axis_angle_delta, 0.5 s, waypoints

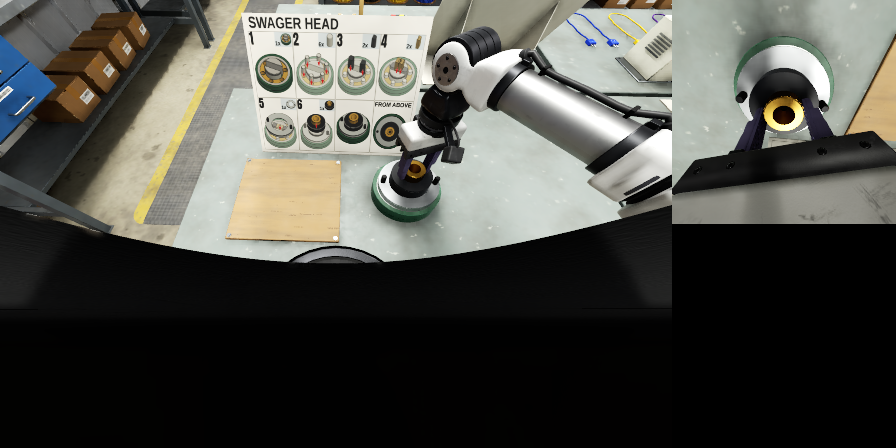R 573 -177 88, 0 0 -100, -30 95 0, 50. Base. Head 0 63. Camera 233 0 485, 45 0 -89, 0 -100 0

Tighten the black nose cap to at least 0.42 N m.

position: -0.1 -0.1 -0.2; rotation: 0.00 0.00 -1.00 16.0; gripper: 4.0
base: -0.1 0.0 0.0
